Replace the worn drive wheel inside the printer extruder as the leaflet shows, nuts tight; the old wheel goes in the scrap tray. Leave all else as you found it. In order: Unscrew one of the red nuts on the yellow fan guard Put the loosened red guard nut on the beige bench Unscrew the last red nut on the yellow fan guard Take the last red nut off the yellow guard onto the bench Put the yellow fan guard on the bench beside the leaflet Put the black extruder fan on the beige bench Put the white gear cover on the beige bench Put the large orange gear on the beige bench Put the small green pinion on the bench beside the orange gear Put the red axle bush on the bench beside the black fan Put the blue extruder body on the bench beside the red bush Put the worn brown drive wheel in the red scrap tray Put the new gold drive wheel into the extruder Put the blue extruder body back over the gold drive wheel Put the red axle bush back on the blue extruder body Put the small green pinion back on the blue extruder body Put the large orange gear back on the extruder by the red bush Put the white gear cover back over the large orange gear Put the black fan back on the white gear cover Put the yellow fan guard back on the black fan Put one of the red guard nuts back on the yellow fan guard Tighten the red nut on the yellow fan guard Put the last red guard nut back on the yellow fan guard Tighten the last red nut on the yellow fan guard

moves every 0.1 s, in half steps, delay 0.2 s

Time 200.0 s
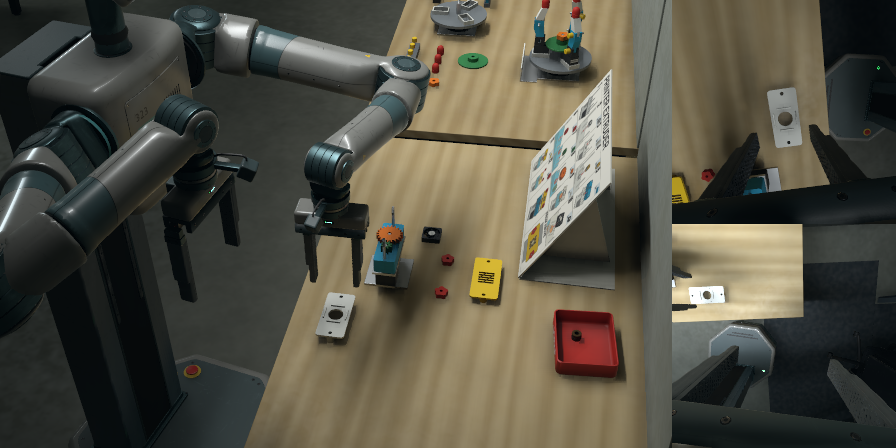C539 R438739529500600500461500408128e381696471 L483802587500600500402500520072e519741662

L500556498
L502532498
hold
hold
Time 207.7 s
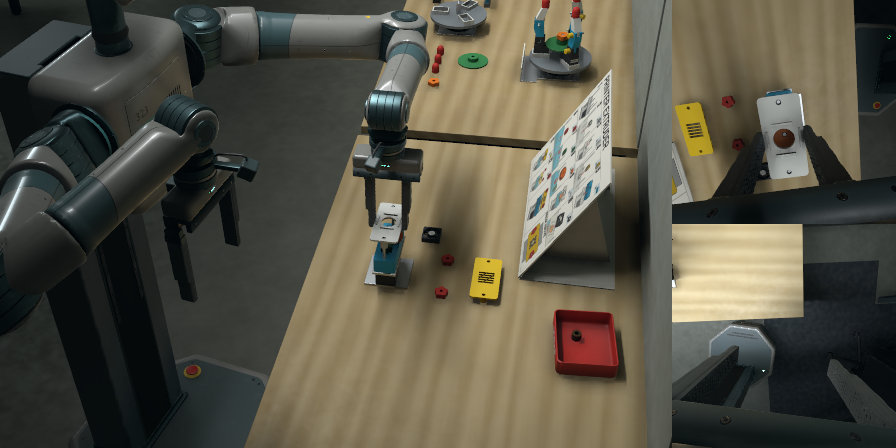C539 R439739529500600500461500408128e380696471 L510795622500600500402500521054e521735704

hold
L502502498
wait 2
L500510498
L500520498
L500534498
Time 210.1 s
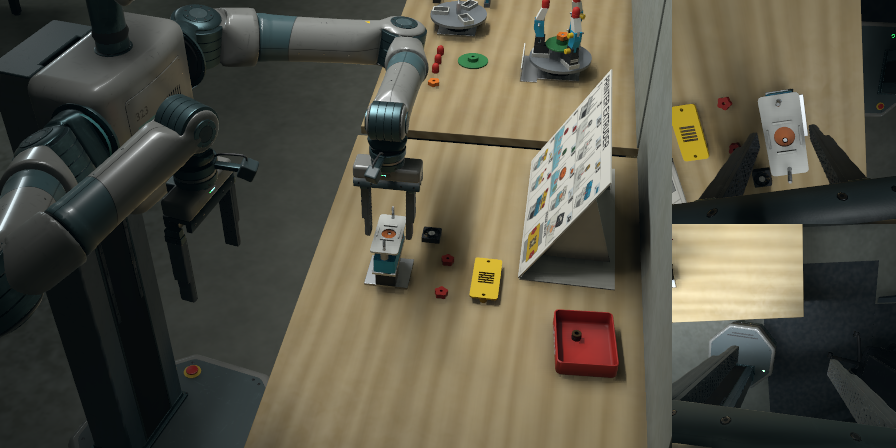C539 R439739529500600500461500408128e380696471 L510799622500600500402500521071e520739704

L556448563
L577474588
L585496598
L584518596
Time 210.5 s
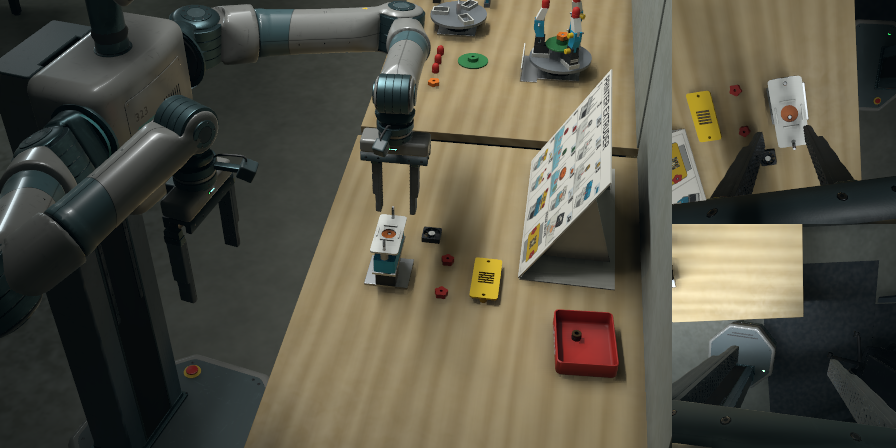C539 R438739529500600500461500408128e380696471 L516788629500600500402500521056e520732708

L578538586e464506594
L561560568e468518575
L545578548e474522554
L525594528
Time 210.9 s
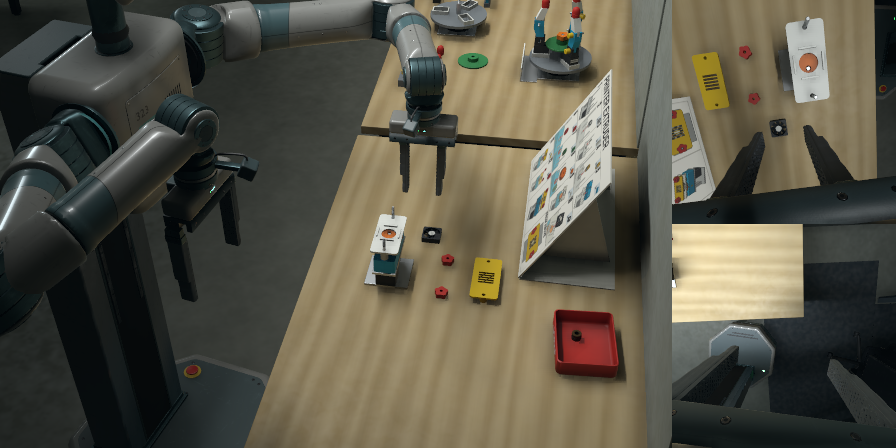C539 R439739529500600500461500408128e380696471 L530791645499600500402499521056e516731724

L514600513
L505602503
L502598498
L500580498
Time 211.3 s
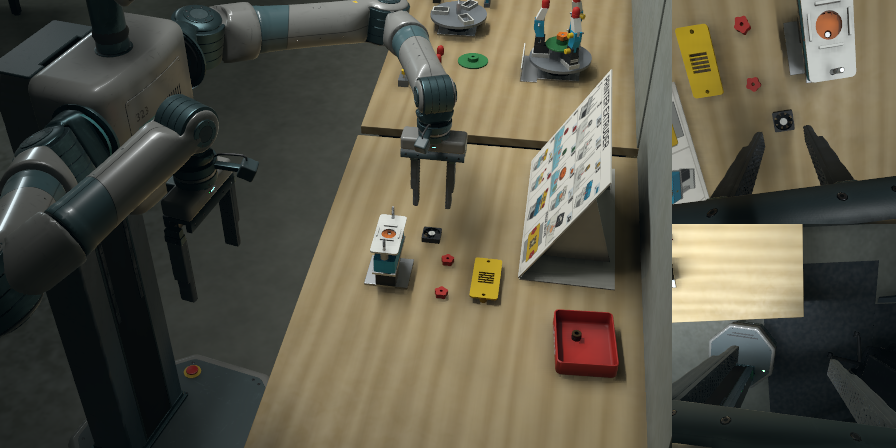C539 R439739529500600500461500408128e380697471 L534806650499600501402499521056e513736729

L500558498
L500534498
hold
hold
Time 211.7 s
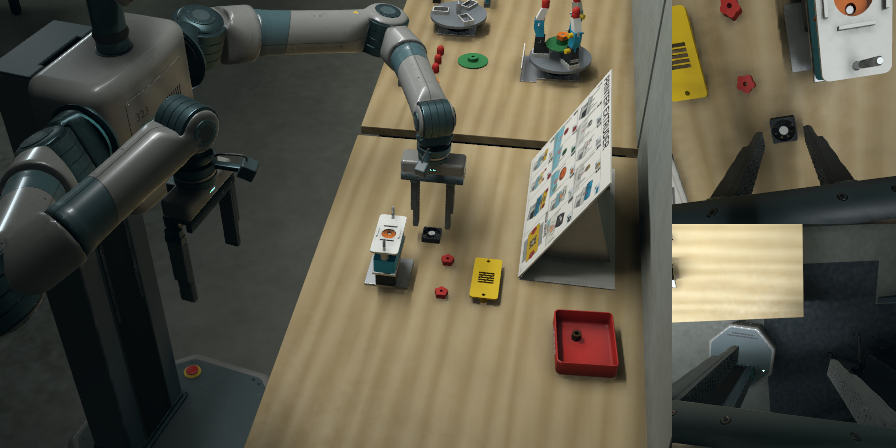C539 R439739529500600500461500408128e380697471 L534819650500600501402500521056e511743729

hold
L501506496500498500500
L503512497
L503522497
L501528496
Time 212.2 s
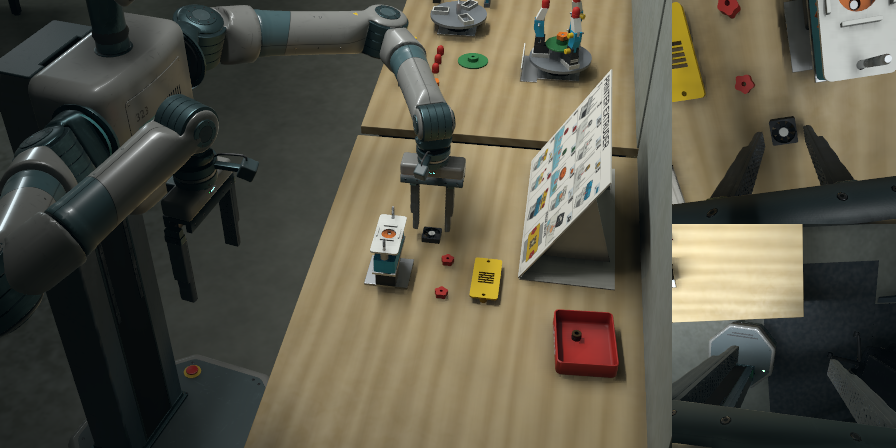C539 R438739529500600500461500408128e380697471 L534820650500600500402500521056e511744729

L501528496
L501522496
hold
hold
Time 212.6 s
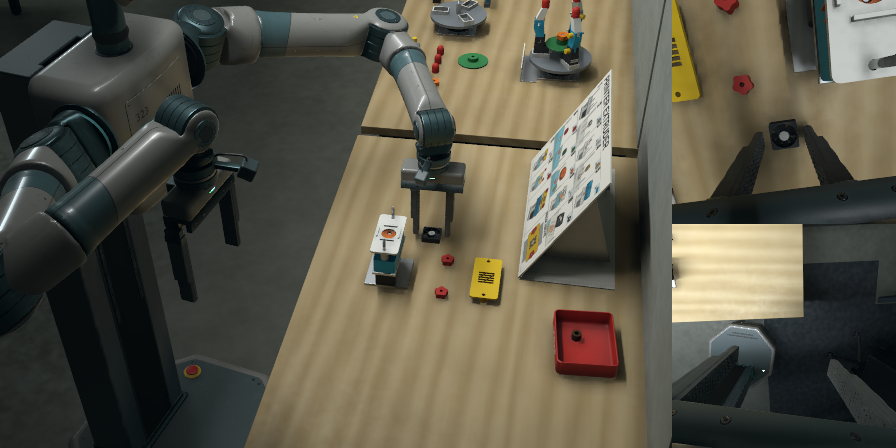C539 R439739529500600500461500408128e380697471 L534824650500600501402500520056e511746728

L500504498
L500504498500498500471
hold
hold
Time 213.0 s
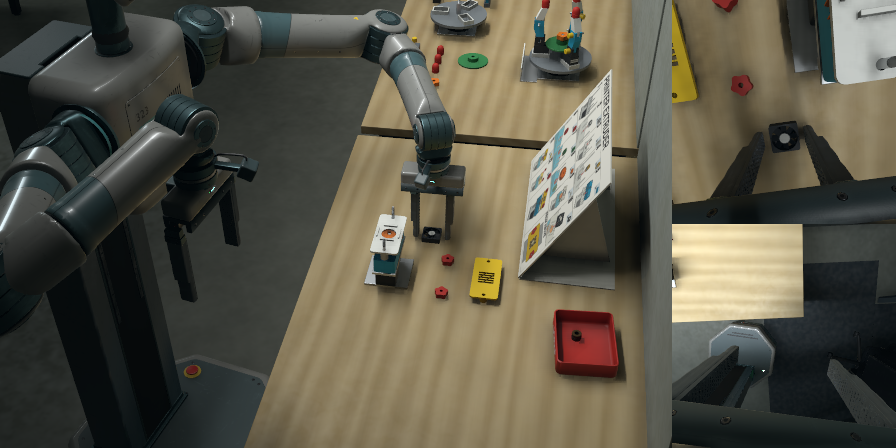C539 R438739529500600500461500408128e380697471 L534825650500600500402500520056e511747728

hold
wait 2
L500490498
L500476498
L503450497
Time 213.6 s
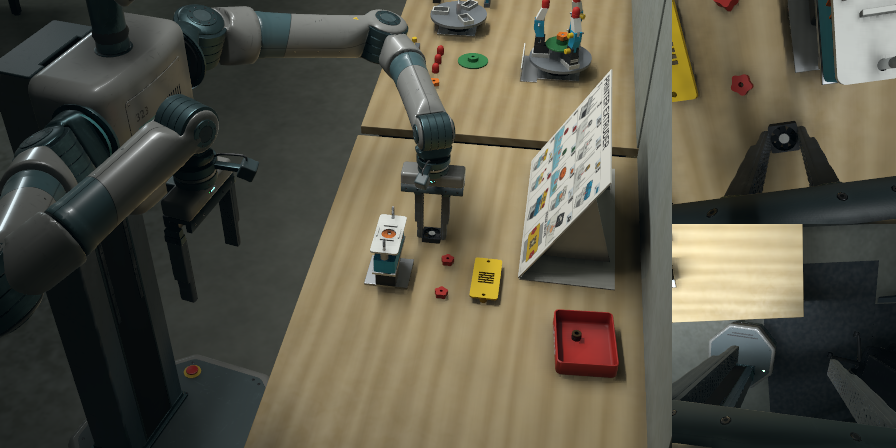C539 R438739529500600500461500408128e380697471 L534825650500600500402500519039e511747728

L503428497
L503410497e503454517
L500402498e503450517
L499398496e503448515
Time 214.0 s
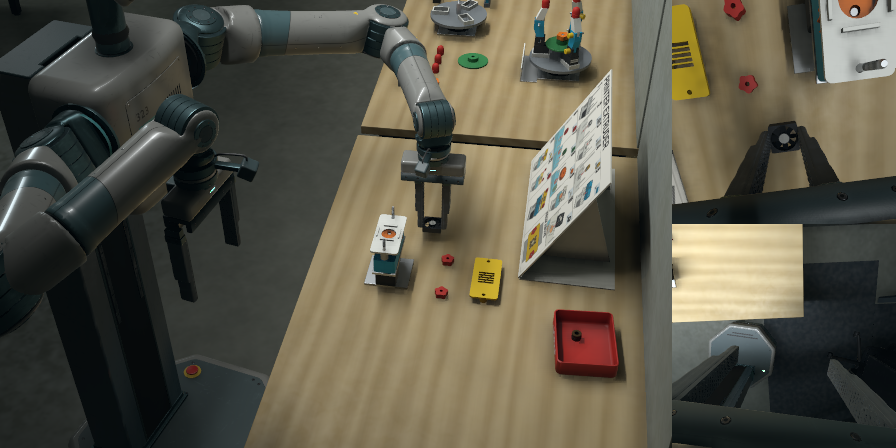C539 R439739529500600500461500408128e380697471 L534816650500600500402500519039e511744729

L497396493e504450509
L489400483e505456503
L478408469e510458490
L458424446
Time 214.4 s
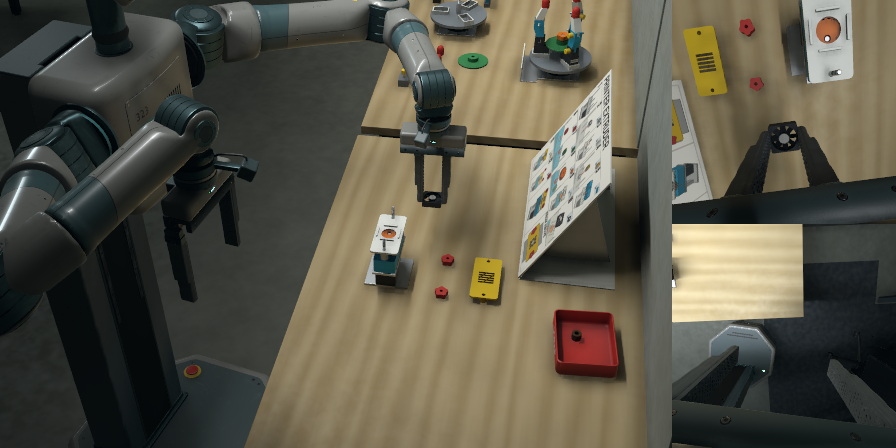C539 R438739529500600500461500408128e380697471 L534799650501600500402501519039e513735730

L444442427
L430464414502502502500
L424484404
L420500403
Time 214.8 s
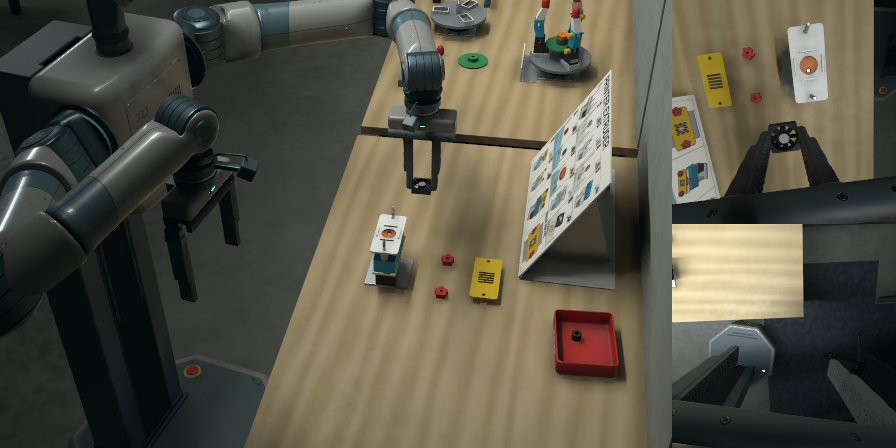C539 R438739529500600500461500408128e380697471 L527786641501600500402500519039e516729723

L425512408
L445536431
L466558456
L486562479
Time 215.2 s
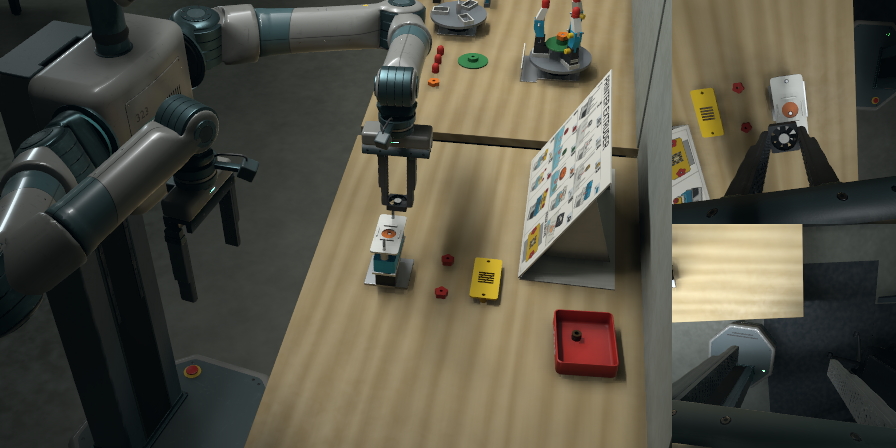C539 R439739529500600500461500408128e380697471 L513785626500600501402500520039e521729708

L496550491498500500500
L501530496
hold
hold
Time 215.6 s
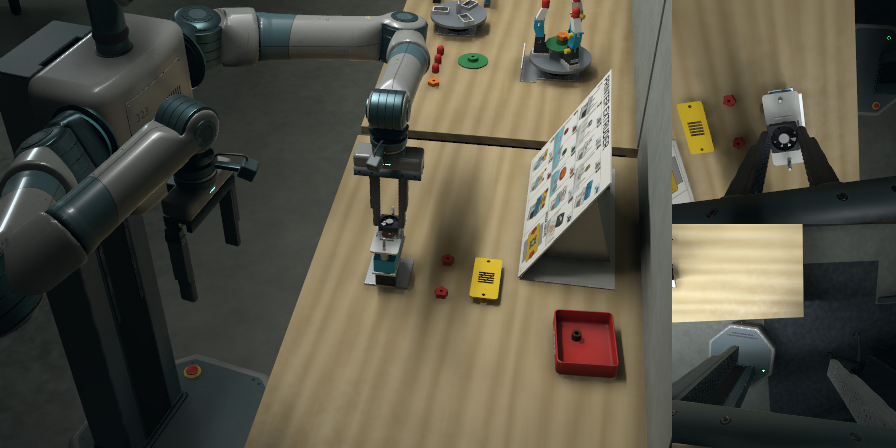C539 R439739529500600500461500408128e380697471 L510794622500600500402500520039e521735703

hold
L500502498
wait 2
L500504498
L498506498e498494518
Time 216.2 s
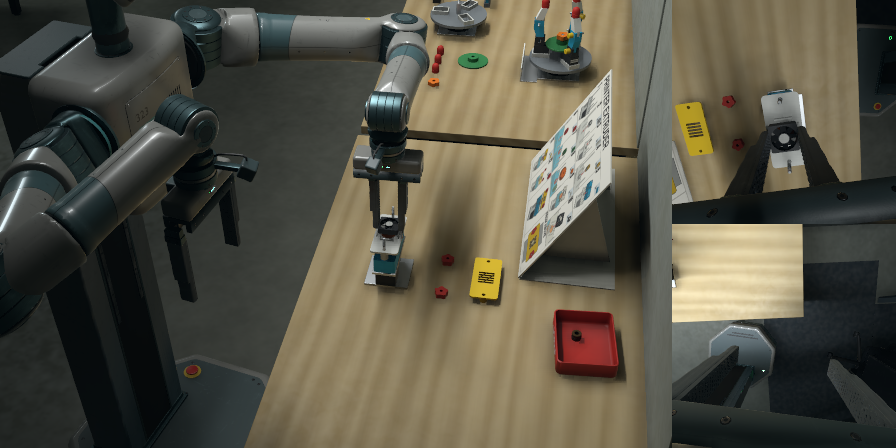C539 R439739529500600500461500408128e380697471 L510795622500600500402500520039e521736703

L498512498
L500514498
L505514497
L505512497
L502508498
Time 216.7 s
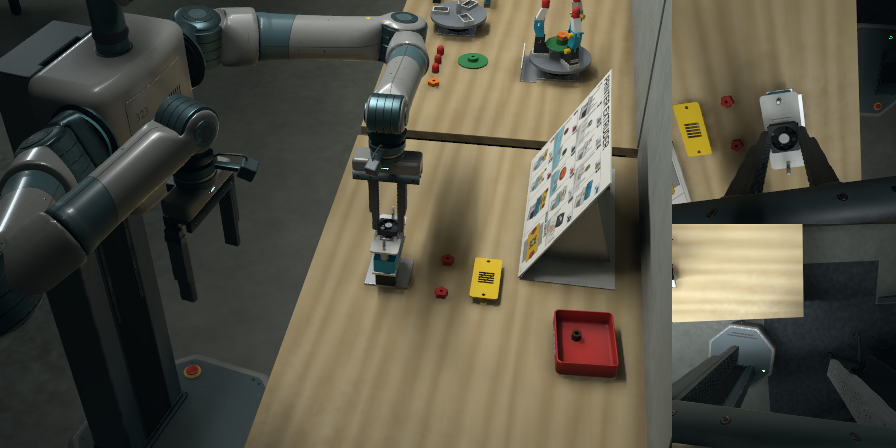C539 R438739529500600500461500408128e380697471 L510796622500600500402500520039e521736704

L500506500
L498504502
L496504499
L497504495
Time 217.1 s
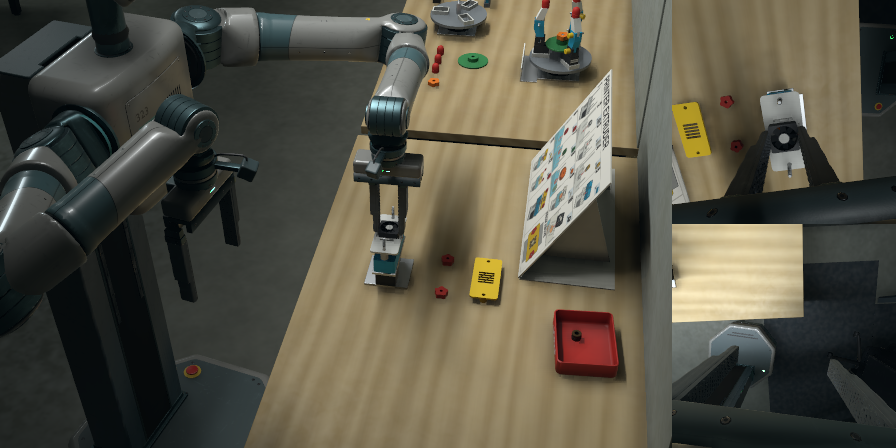C539 R439739529500600500461500408128e380697471 L510798622500600500402500520039e521736704

hold
L502504492500500500500
L504506493
L505506495
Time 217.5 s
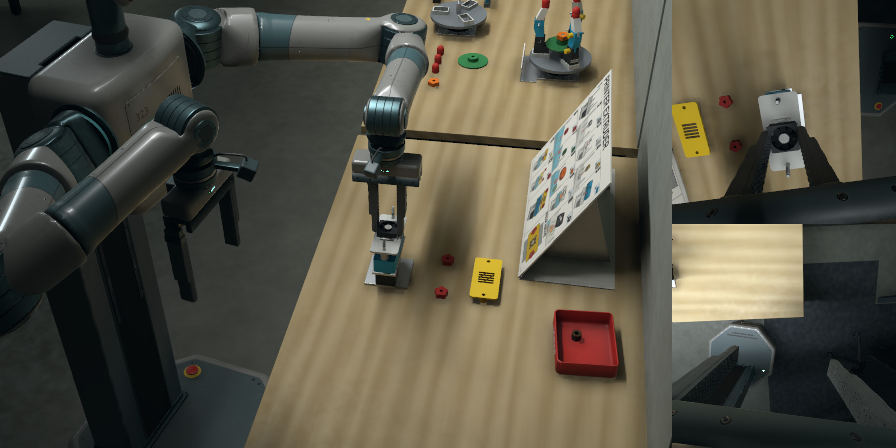C539 R438739529500600500461500408128e380697471 L510798622500600500402500520039e521737704

hold
L502504498
L500506500
hold
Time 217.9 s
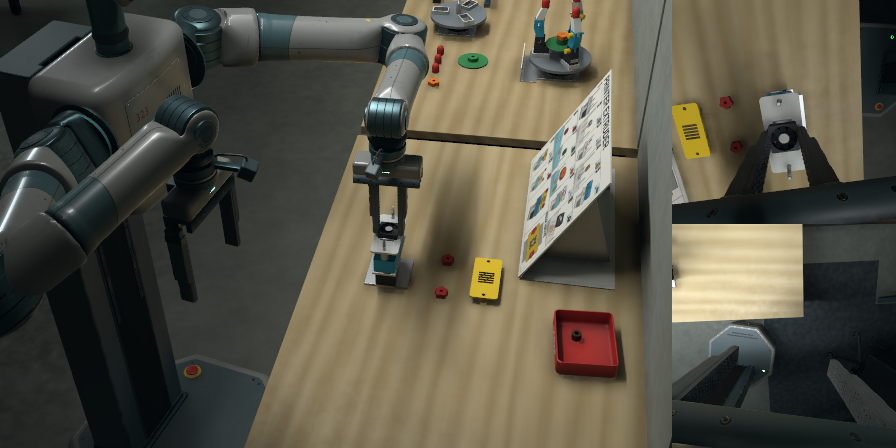C539 R439739529500600500461500408128e380697471 L510798622500600500402500520039e521737704

L500506498
hold
hold
L501506496500500500517
hold
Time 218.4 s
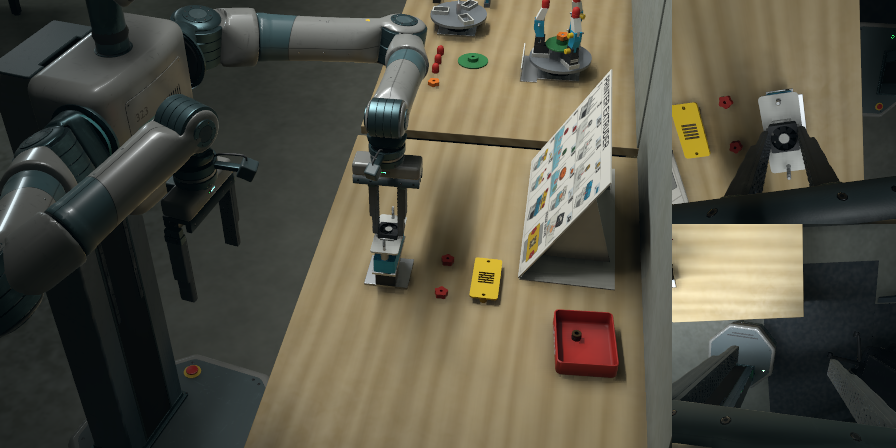C539 R438739529500600500461500408128e380697471 L510799622500600500402500520039e520737704

hold
hold
L502494498
L502482498
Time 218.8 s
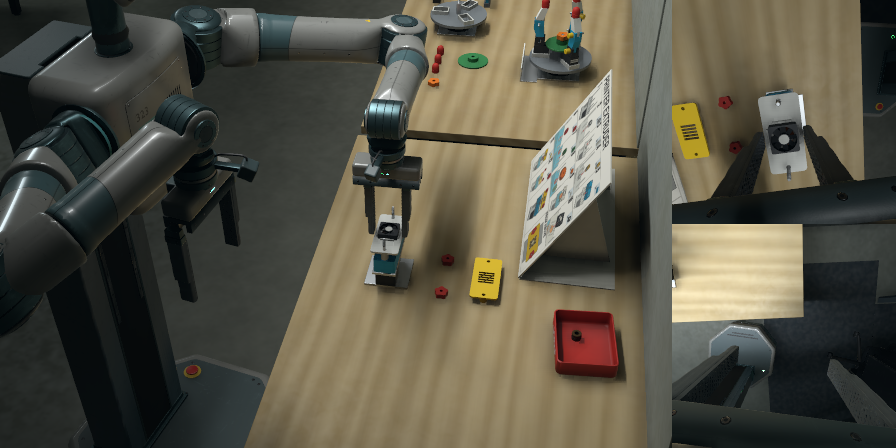C539 R439739529500600500461500408128e380697471 L510799622500600500402500520056e520737704

L507462497
L514438493
L541434488500500500516
L578452480
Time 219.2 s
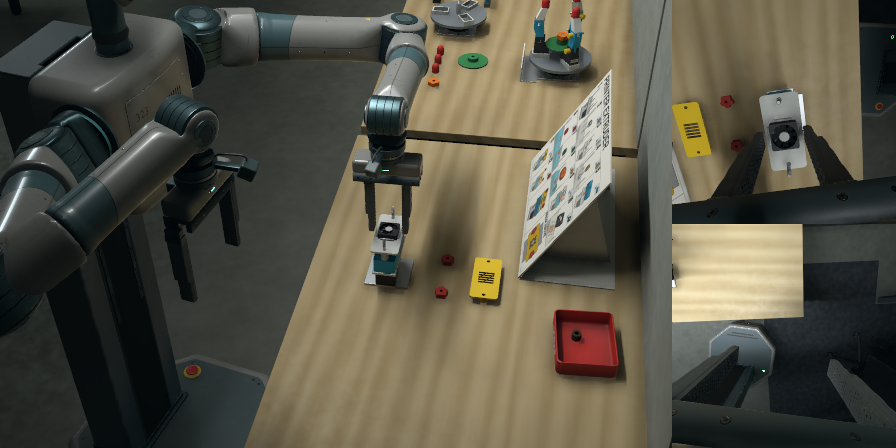C539 R439739529500600500461500408128e380697471 L510796622500600500402500520056e521736704

L610478474
L625494471
L631500471
L631504471
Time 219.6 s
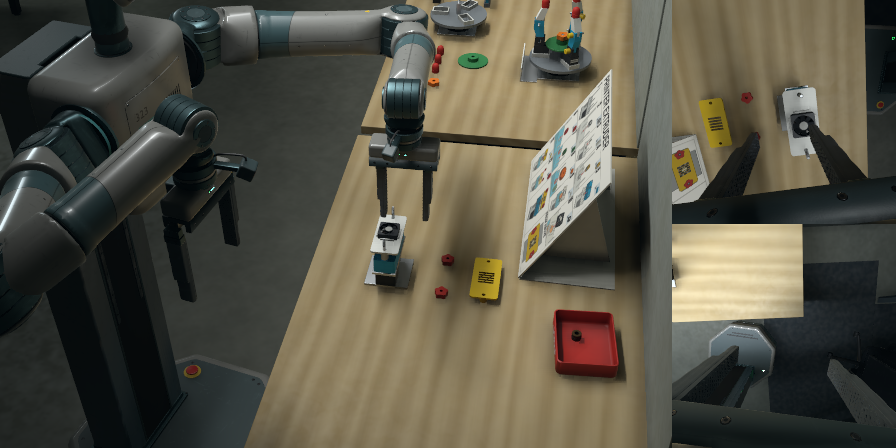C539 R438739529500600500461500408128e380697471 L521787620500600500402500520072e522731702

L629514470e503494466
L622530473500502498500e504496460
L605550477e502510464
L579570482
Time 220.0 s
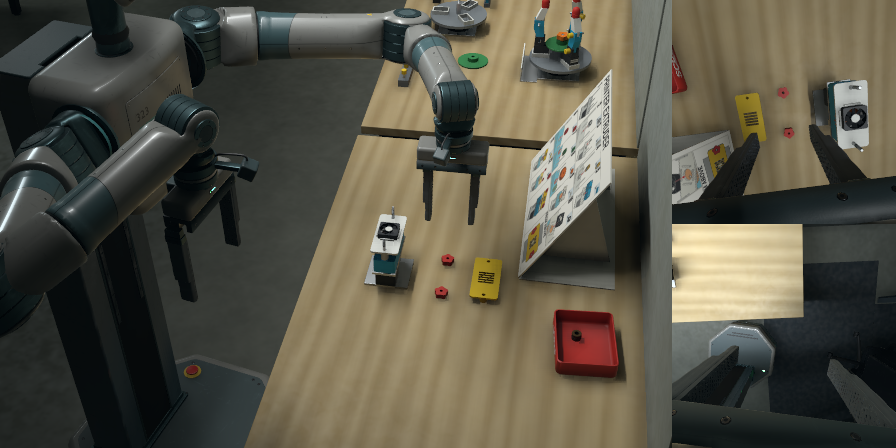C539 R439739529500600500461500408128e380696471 L542787615499600500402499520072e523730694

L554584487
L530596492
L515602495
L507602497
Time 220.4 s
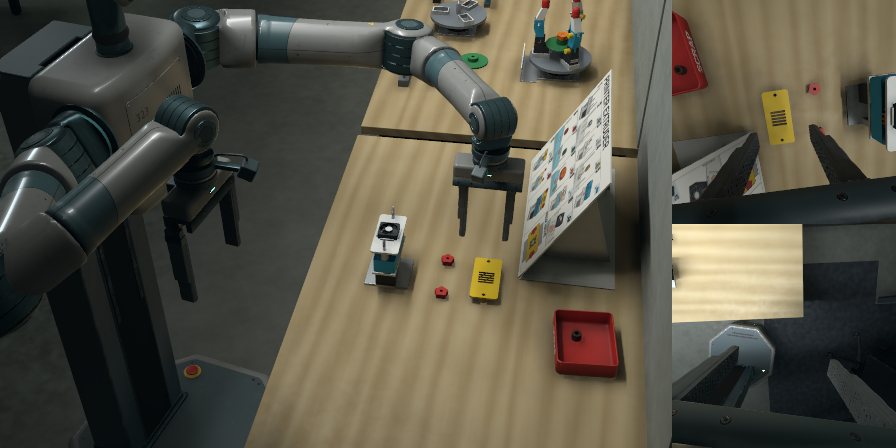C539 R439739529500600500461500408128e380696471 L557797612499600500402499521072e523732687

L503588497
L501570496
L501544496
L500524498
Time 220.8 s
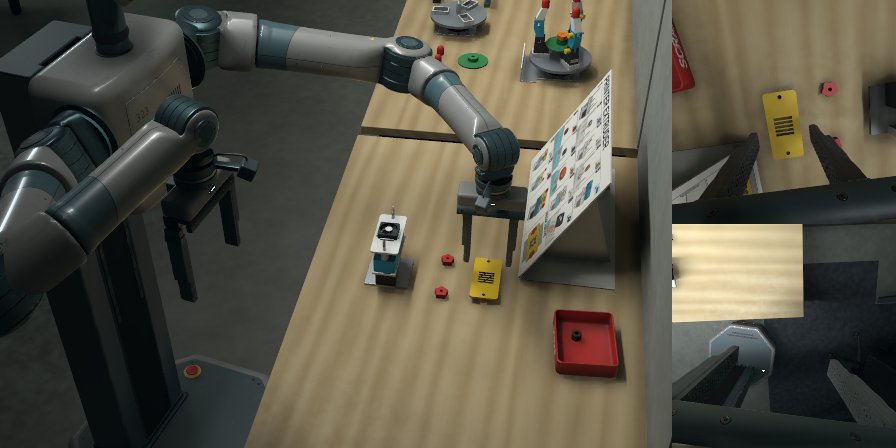C539 R439739529500600500461500408128e380696471 L559813612500600500402500521072e521741685

hold
hold
hold
L503508497
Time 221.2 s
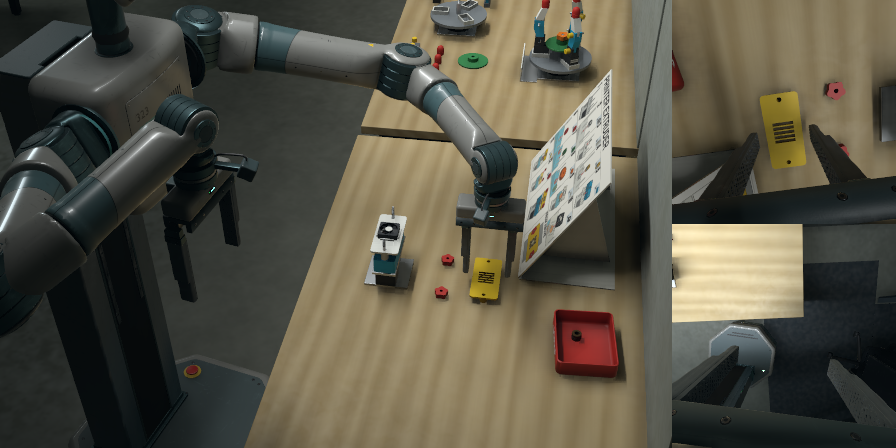C539 R438739529500600500461500408128e380696471 L559818612500600500402500521072e521744685

L503516497
L501528496
L501534496500498500500
L503534497e496512507
